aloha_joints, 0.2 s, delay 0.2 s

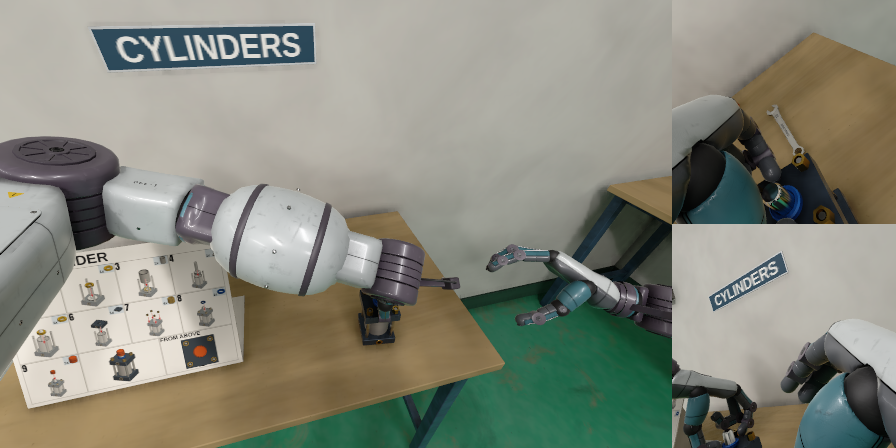R joints 105 92 -121 106 17 49 100, 507 -388 1050, 0 90 -43, 85 22 48, 88, tips 21 4 153, 30 112 155, 6 112 154. L joints 107 15 -108 116 45 -85 110, 569 -140 967, 0 0 -100, -100 0 0, 23, tips 24 -28 134, 25 -87 135, 8 -54 90. Torso joints 519. Base. Camera 173 -8 1505, 79 -7 -61, -9 -100 0
[1.862, 0.261, -1.880, 2.032, 0.790, -1.483, 1.913, 0.19, 0.024, -0.028, 0.134, 0.025, -0.087, 0.135, 0.008, -0.054, 0.090, 1.827, 1.613, -2.103, 1.845, 0.289, 0.862, 1.742, 0.74, 0.021, 0.004, 0.153, 0.030, 0.112, 0.155, 0.006, 0.112, 0.154, 0.519, 0.000, 0.000, 0.000]

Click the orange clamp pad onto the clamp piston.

[1.873, 0.265, -1.866, 2.039, 0.807, -1.491, 1.905, 0.18, 0.024, -0.029, 0.133, 0.025, -0.087, 0.135, 0.008, -0.055, 0.092, 1.827, 1.613, -2.103, 1.845, 0.289, 0.862, 1.742, 0.74, 0.021, 0.003, 0.153, 0.030, 0.112, 0.155, 0.006, 0.113, 0.154, 0.519, 0.000, 0.000, 0.000]
